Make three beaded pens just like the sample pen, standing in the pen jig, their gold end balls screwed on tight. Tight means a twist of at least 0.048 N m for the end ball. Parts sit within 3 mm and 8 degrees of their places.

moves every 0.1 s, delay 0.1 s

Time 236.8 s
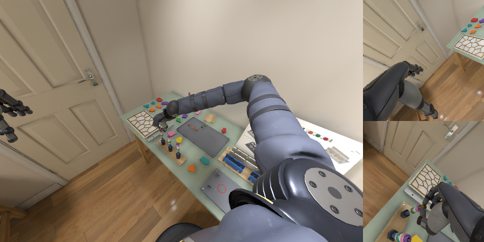C543 R474631371501600499433501574003t518534606i518558608m507544564r490542558l478541552e566553345 L393558311500600500551500414096t515512623i521394624m504394625r487393622l472396602e378566241 E469544

R500500499501548500500
R500500499501550500500e462505505
R500501499500551499500
R500501499500552499500
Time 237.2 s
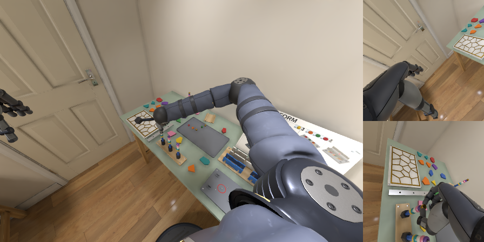C543 R475630371500600500498500600003t518534606i518558608m507544564r490542558l478541552e552555347 L393558311500600500551500414096t515512623i521394624m504394625r487393622l472396602e378566241 E469544

R499500498499552499500e456510498
R500500498499552499500
R499500498499551499500
R499501498499551499500e462514491
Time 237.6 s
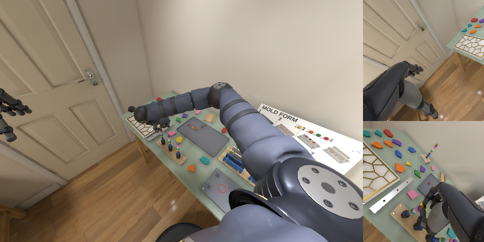C543 R475630371499600500568500574003t517534606i518558608m507544564r490542558l478541552e535561345 L393557311500600500551500414096t515512623i521394624m504394625r487393622l472396602e378566241 E469544

R499501498499551499500e462507490
R499501497499551499500e463496489
R499500498500538500500e473492492
R499500500500518500500
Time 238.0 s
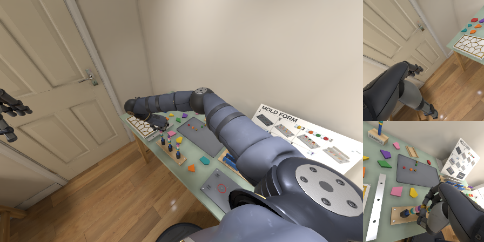C543 R474631370500600500599500514003t517534606i518558608m507544564r490542558l478541552e521561341 L394558311500600500551500414096t515512623i521394624m504394625r487393622l472396602e378566241 E469544

hold
hold
hold
hold
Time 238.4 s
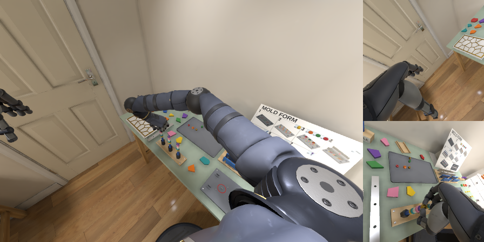C543 R474631370500600499600500510003t518534606i518558608m507544564r490542558l478541552e520561341 L393558311500600500551500414096t515512623i521394624m504394625r487393622l472396602e378566241 E469544

Rt500501499i500497498
R500501500t500501500i500499500
Rt500499500i500501500
R500498500t500497500i500502500
R500487500500498500500t500496501i500504500e502484501
R502476501500495500500t500495501i499505500e504471503
R510475505500489500500t500497500i499505500m500499505r500499504l500500503e513469505
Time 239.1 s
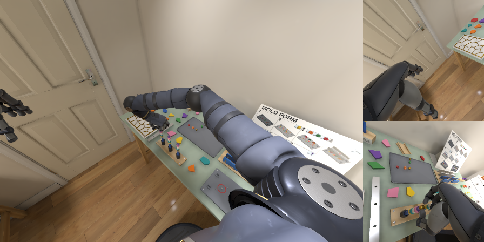C543 R475625370500600500599500516011t517528607i518564608m507544564r490542558l478541552e521556341 L394558311500600500551500414096t515512623i521394624m504394625r487393622l472396602e378567240 E469544

R518482509500484500500m500499507l500499503e522475507
R525494513500482500500m500499507e529484508
R528504516500482500500m500500505r500500502l500500502e532490507
R528511516500481500500r500500502l500500502e532497507
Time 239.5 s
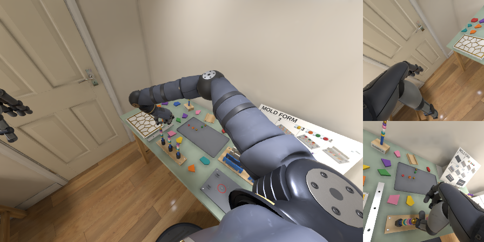C543 R485623376500600500591500541012t518528606i517566608m507543573r490541562l478540556e532547344 L393557311500600500551500414096t515512623i521394624m504394625r487393622l472396602e378566241 E469544

R527513515500481500500r500500502
R527515514500481500500m500500501r500500502l500500502
R527516514500481500500r500500502
R526516515500481500500r500500502
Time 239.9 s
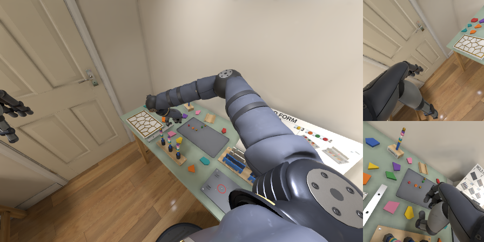C543 R497630383500600499576500565012t518528606i517566608m507543574r490541565l478540558e546548346 L393558311500600500551500414096t515512623i521394624m504394625r487393622l472396602e378567240 E469544

R526517515500481500500
R525518514500481500500r500499501l501499501
R525518513500482500500
R525518513500482500500
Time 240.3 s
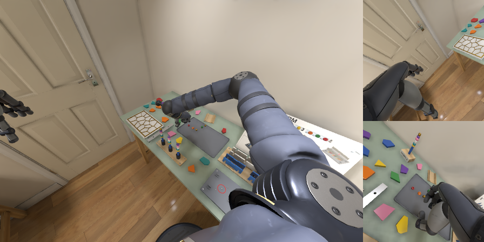C543 R508638389501600499555501584012t518528606i517566608m507543574r490540566l479539559e560551346 L393558311500600500551500414096t515512623i521394624m504394625r487393622l472396602e378567240 E469544

R525519513500481500500e536514494
R525519514501481501500
R526519514501481501500
R525519514500481500500
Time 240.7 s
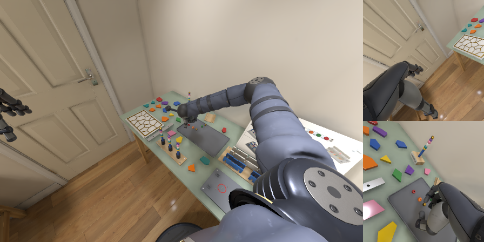C543 R517644394500600499532500595012t518528606i517566608m507543574r490540566l479539559e573554343 L393557311500600500551500414096t515512623i521394624m504394625r487393622l472396602e378566241 E469544

R525520513500481500500
R523520513500481501500e525515490
R523521512501482501500e524516489
R521521511501484500500
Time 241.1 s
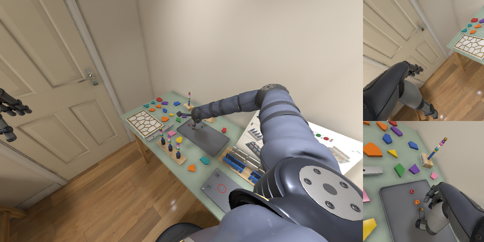C543 R527654399501600499504501600012t518528606i517566608m507543574r490540566l479539559e583560339 L393558311500600500551500414096t515512623i521394624m504394625r487393622l472396602e378566241 E469544

R516518508500486500500
R508511504500492500500
hold
hold
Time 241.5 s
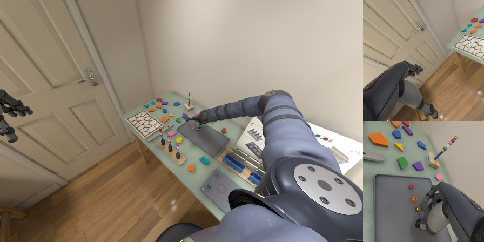C543 R532659401501600499491501600012t518528606i517566608m507543574r490540566l479539559e585562338 L393558311500600500551500414096t515512623i521394624m504394625r487393622l472396602e378567240 E469544

hold
R501507501500500501500
R502513501
R502515501501500501500
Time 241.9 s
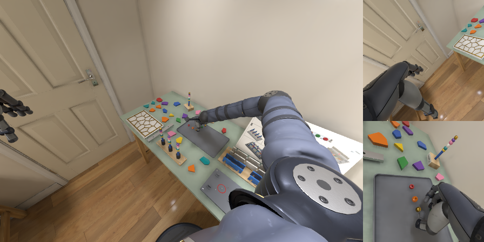C543 R532662402500600499491501600012t518528606i517566608m507543574r490540566l479539559e584564338 L393558311500600500551500414096t515512623i521394624m504394625r487393622l472396602e378567241 E469544

R500513501
R500512500
R500509499
R500505499
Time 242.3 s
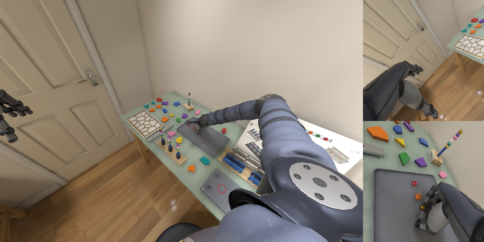C543 R532667402499600500491500600012t518528606i517566608m507543574r490540566l479539559e583567338 L393558311500600500551500414096t515512623i521394624m504394625r487393622l472396602e378567241 E469544

hold
R500500500
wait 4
R501500500
hold
hold
hold
Rt500505500i501495500
hold
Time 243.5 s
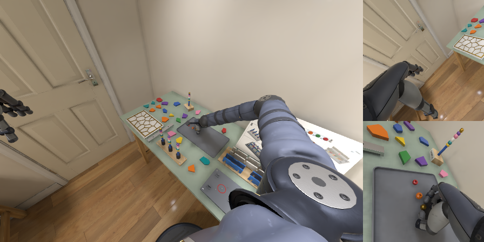C543 R532667402499600500491500600012t518528606i517566608m507543574r490540566l479539559e583567338 L393558311500600500551500414096t515512623i521394624m504394625r487393622l472396602e378567241 E469544

Ri501495500
Rt500502500i500495500
Ri500495500
Rt500499500i500499500
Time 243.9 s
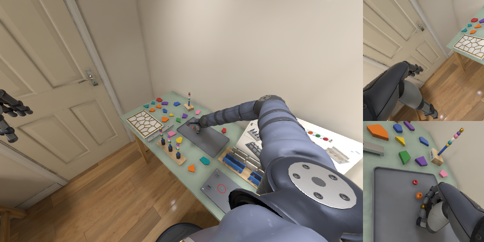C543 R532667402499600500491499600004t517533607i518559609m507543574r490540566l479539559e583567338 L393558311500600500551500414096t515512623i521394624m504394625r487393622l472396602e378567241 E469544

Rt500500498i500498498m500500499r500500499
Rt501502498i501497498m500500497r500500497l500500497
hold
Rt500503499i500496499m500500497r500500497l501500497
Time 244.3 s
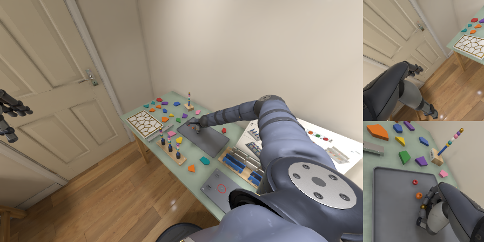C543 R532667402499600500491500600003t518533605i519558608m507543572r490540564l479539558e583567338 L393558311500600500551500414096t515512623i521394624m504394625r487393622l472396602e378567241 E469544

Ri500496498m500500497r500500497l501501498
Rt500503499m500500497r500500497l501501498
Ri501495498m500500497r500500497l500500498
Rm500500497r500501498l500500498
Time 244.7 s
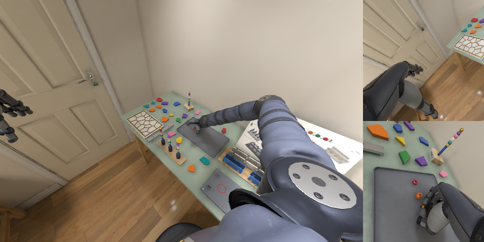C543 R532667402499600500491499600002t518534606i518558608m507543568r490540561l479540555e583567338 L393558311500600500551500414096t515512623i521394624m504394625r487393622l472396602e378567241 E469544

hold
Rm500501498r500501499l500501499
hold
R500494499500499500500r499501499l500501499
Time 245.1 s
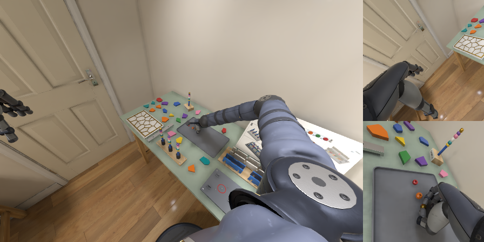C543 R532667402499600500491500600003t518534606i518558608m507544565r491541559l479541553e583567338 L393558311500600500551500414096t515512623i521394624m504394625r487393622l472396602e378567241 E469544

R500485499500498500500
R498479498500493500500
R494479495500486500500
R492481492500483500500
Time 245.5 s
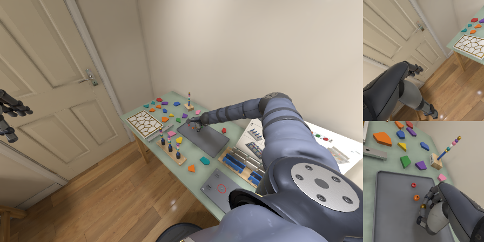C543 R531660401500600500480499598003t518534606i518558608m507544565r490541558l478541552e587563337 L393558311500600500551500414096t515512623i521394624m504394625r487393622l472396602e378567241 E469544

R490483490500482500500
R488485489499481500500e510494495
R487486489499481500500e508496496
R487487488500481500500e506495497
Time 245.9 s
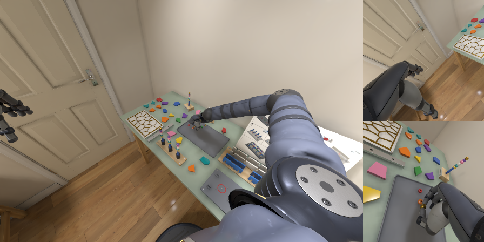C543 R526653396500600500454500589003t518534606i518558608m507544565r490541558l478541552e591559335 L393558311500600500551500414096t515512623i521394624m504394625r487393622l472396602e378566241 E469544

R487487488500481500500e504494498
R488487487500481500500e504494498
R487488487500481501500e504495498
R486488487500481500500e502498499
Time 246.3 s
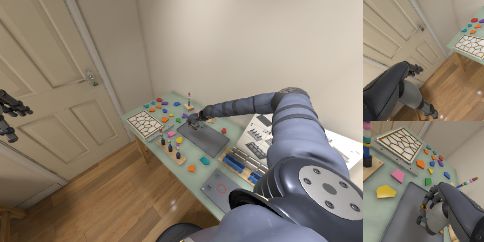C543 R521648391499600500431500573003t518534606i518558608m507544565r490541558l478541552e593557334 L393558311500600500551500414096t515512623i521394624m504394625r487393622l472396602e378566241 E469543

R486488487500481500500e502497499
R487488487500480500500e500498500
R487489487500480500500
R486489487499481500500
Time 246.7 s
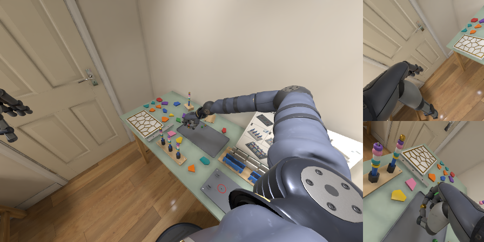C543 R514642385500600500412500547003t518534606i518558608m507544565r490541558l478541552e593557334 L393558311500600500551500414096t515512623i521394624m504394625r487393622l472396602e378566241 E469544

R486489486499481500500
R486489487500481500500
R486489487500481500500t499502499i501495497r500501499
R486489487500481500500
